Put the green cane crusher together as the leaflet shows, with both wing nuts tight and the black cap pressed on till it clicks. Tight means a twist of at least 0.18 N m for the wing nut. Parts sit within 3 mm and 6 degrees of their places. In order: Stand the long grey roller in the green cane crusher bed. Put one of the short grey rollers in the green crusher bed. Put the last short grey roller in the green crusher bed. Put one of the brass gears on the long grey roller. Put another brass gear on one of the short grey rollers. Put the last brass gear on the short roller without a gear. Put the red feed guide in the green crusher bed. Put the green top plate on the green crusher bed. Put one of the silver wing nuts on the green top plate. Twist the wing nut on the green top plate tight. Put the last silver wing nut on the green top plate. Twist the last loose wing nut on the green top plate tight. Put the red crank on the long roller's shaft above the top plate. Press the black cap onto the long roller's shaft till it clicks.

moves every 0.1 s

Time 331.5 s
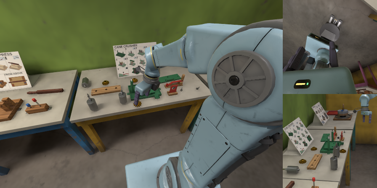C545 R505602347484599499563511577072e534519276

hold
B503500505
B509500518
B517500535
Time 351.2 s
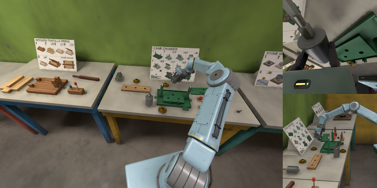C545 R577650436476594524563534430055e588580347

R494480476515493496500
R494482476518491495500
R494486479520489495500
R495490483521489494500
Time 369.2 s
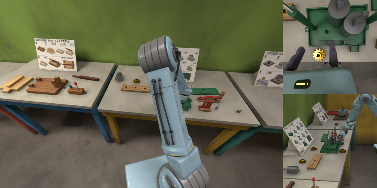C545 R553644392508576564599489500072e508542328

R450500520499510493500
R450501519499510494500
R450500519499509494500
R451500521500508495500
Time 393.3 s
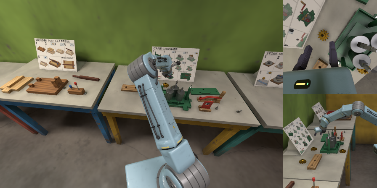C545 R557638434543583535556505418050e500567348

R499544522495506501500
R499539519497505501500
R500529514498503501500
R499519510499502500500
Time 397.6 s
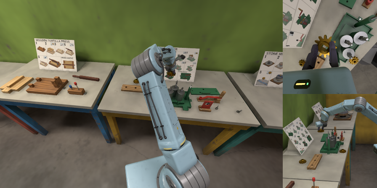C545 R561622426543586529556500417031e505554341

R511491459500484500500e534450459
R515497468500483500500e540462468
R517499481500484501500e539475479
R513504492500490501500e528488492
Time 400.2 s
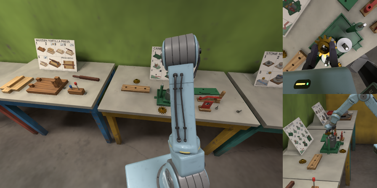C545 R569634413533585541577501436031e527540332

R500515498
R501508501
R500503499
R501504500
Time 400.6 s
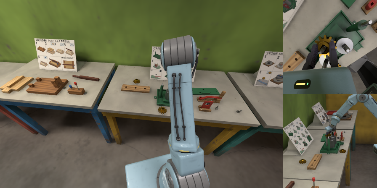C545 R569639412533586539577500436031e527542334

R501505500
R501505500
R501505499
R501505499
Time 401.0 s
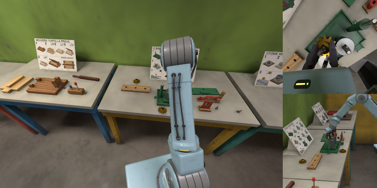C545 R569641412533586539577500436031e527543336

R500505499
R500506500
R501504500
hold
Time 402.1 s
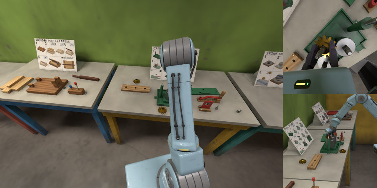C545 R569643412533586540577500436036e527544337

hold
hold
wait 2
R501493496
R500484492500500500505
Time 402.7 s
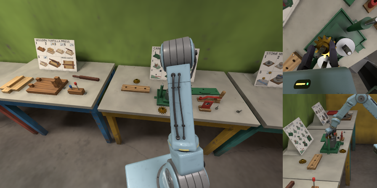C545 R569642411533586539577500436041e527543336

R491471493500499500500
R479465497501497500505
R464474505502493499500
R453489514503489499500
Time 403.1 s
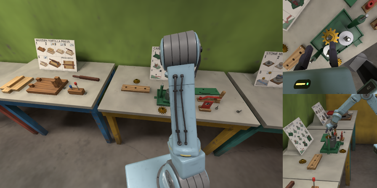C545 R560629411531585543580501440048e523537327

R448497522505484499500
R449498525507479499500
R451500528508475498500
R451502531509473498505
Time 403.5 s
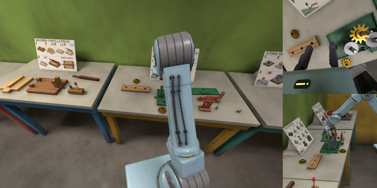C545 R538628421518580558594503467048e521538328

R451502534509473499500
R454502534508475499500
R457509536507478499497
R462518536506482499500
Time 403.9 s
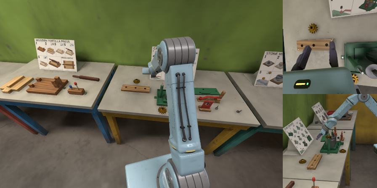C545 R518630436496572569600502504052e526544336

R469526536504488500500
R474531534503492500500
R476535532503494500500
R476537530502495500500
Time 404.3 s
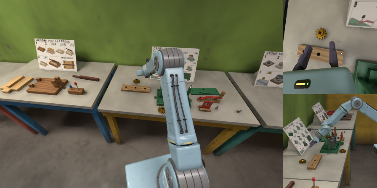C545 R505643451486568572598501518050e524559350

R477534527502495500500
R479531524502496500500
R485523518501497500500
R490516512
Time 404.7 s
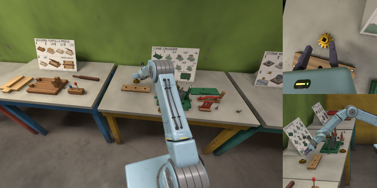C545 R496656461482567572597500524050e522575360

R497508507
hold
hold
hold
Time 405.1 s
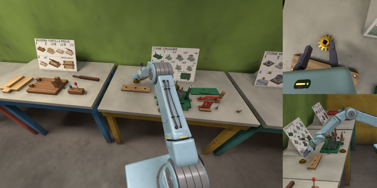C545 R495658463482567572597500524050e521578361

hold
hold
R500507502
R499514505
R498519508
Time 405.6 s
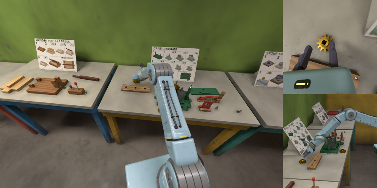C545 R495661464482567572597500524050e521581362

R497519509501500500503
R497518507501500500503
R496514505500500500493
R496509503
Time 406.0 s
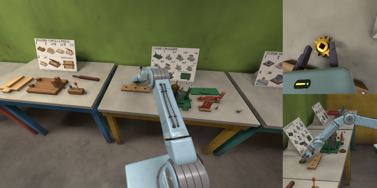C545 R494669468482567572597500524046e520589365

R496506502
R497503501
R499502500
hold
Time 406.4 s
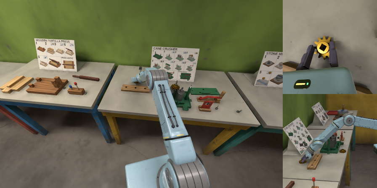C545 R493670468482567572597500524043e519591365

R500500500500500500460
R500500500500500500460
R500500500500500500460
hold
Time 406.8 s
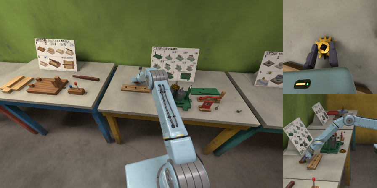C545 R493670468482567572597500524031e519591365

hold
hold
hold
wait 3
R501491499
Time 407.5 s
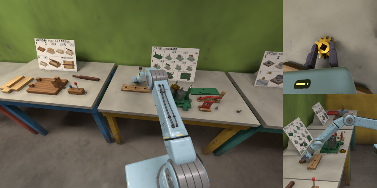C545 R493670468482567572597500524031e519591365

R501480498
R503469495
R507464491500501500500
R512460483500502500500
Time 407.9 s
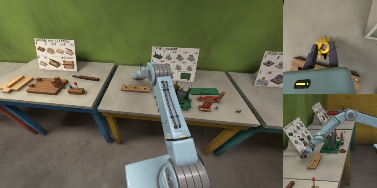C545 R495657465483567572597500523031e521581362

R516457476500503500500
R519456473500503500500
R521457473500504500500
R521458472500504500500
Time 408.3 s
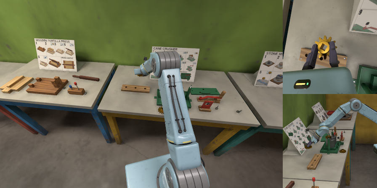C545 R503638453486567573598500518031e523560351

R520459471500504500500
R523461469500505500500
R525466467500508500500
R529476464500512500500
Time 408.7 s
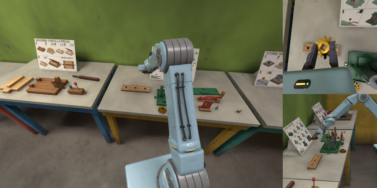C545 R513622439494567574600500509031e524544336

R533486463500515500500
R534494464500517500500
R534498466500518500500
R536500466500520500500
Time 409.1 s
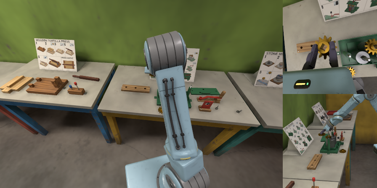C545 R528620423512567573599500484031e514536323

R540501464500521500500
R543504465500520500500
R547507469500517500500
R545510475500513499500
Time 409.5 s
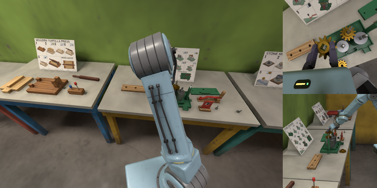C545 R547623408531567567591501458031e505536317

R540511479500510499500
R527512486500506500500
R516513493500503500500
R507510497
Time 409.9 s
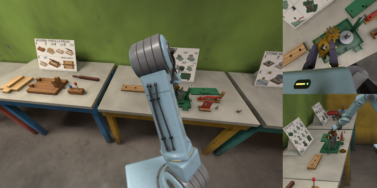C545 R558628403537567565587500451031e505538321

R501504499
hold
hold
hold
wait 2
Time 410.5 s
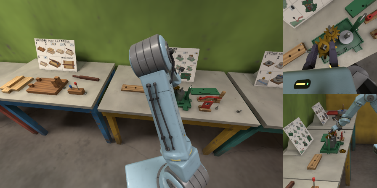C545 R558629403537567565587500451031e505538321

R499505501
R498512502500501500500
R498515502
R499514501
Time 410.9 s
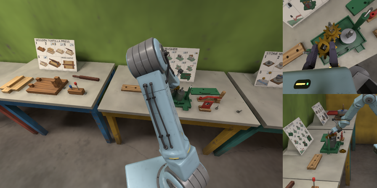C545 R557634404537567564587500450031e503542325

R500509499
hold
hold
hold
hold
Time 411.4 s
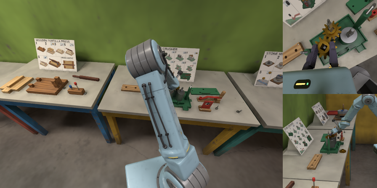C545 R557636403537567564587500450031e502543326

R500501500
R500504500
R500506500
R501506499
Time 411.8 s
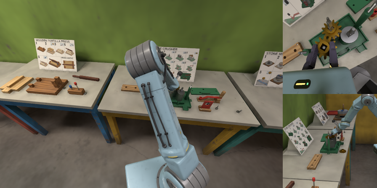C545 R557637403537567564587500450031e501544328

R501505499
R501506500
R501505499
R501505500
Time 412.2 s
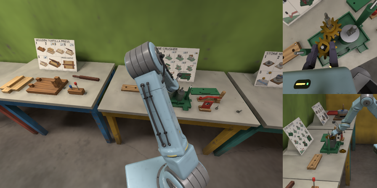C545 R557640403537567564587500450031e501546329

R500505500
R500505500
R500505500
R500505500
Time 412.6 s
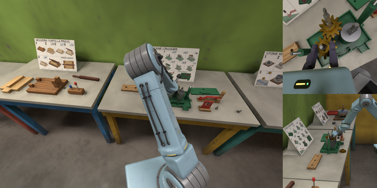C545 R557643403537567564587500450031e500548331

R500504501
R500503501
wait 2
R500500500500500500500
hold
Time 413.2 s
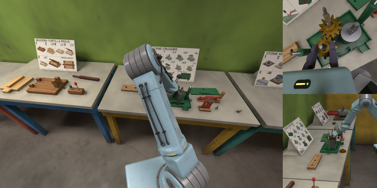C545 R557643403537567565587500450031e499548331

hold
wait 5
R500500500500500500514
R500500500500500500511
hold
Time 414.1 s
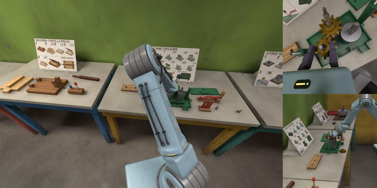C545 R557643403537567565587500450042e499548332

hold
hold
hold
R501497496
R502492491500499500503
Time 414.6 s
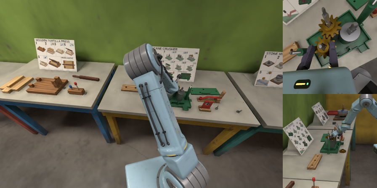C545 R558642402537567565587500450042e500548331

R498484485499497500500
R494481481498493500507
R491497479497485501500
R491517480496477501500
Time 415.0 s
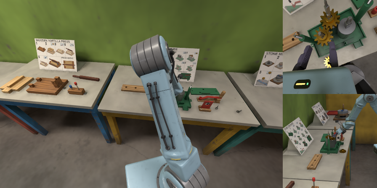C545 R555638394526569568594499466050e505539323

R490527480496474500500
R488529478495473500500
R487528479495473501500
R488526479495473501500
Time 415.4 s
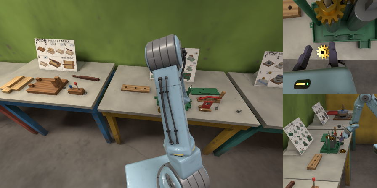C545 R549650385498574568600498505050e515541330

R490522482496477501500
R492519485496481501500
R495515489497486501500
R497511493498491501500
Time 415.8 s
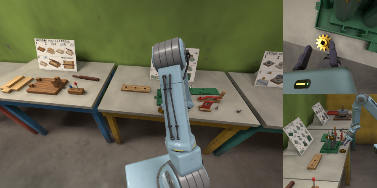C545 R546658379480577561595500531050e521545336

R498505497499495501500
R499502499
hold
hold
hold
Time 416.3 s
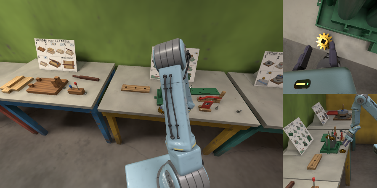C545 R546658378478577560594500534050e522546338

R498510502
R495520504
R493524506
R493522507501501500493
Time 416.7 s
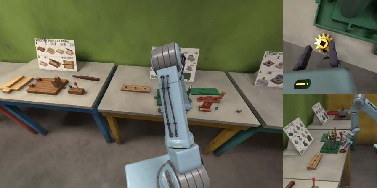C545 R544665380478577560594500534050e521552344

R493517505
R493511503
R496504500
R499501500
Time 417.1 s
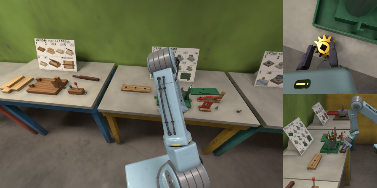C545 R542670381479576561595500533043e519557348

hold
R500501500500499500460
R500501500500500500460
R500501500500500500460
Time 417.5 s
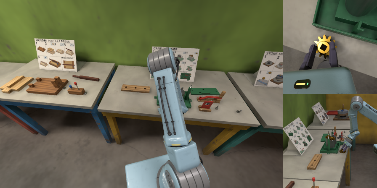C545 R542670381479576561594500533032e519557348

R500501500500500500463
hold
hold
hold
hold
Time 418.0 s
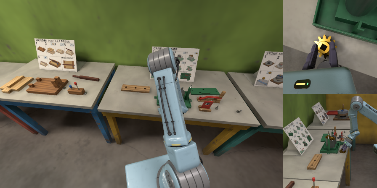C545 R542670381479576561594500533031e519557348

R500492501
R500482501
R501472500
R503466501
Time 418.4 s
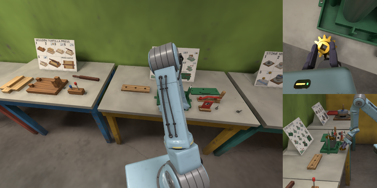C545 R542662381479576561594500533031e519551342

R507460506500499500500
R512455509
R513453509500499500500
R512452508500499500500
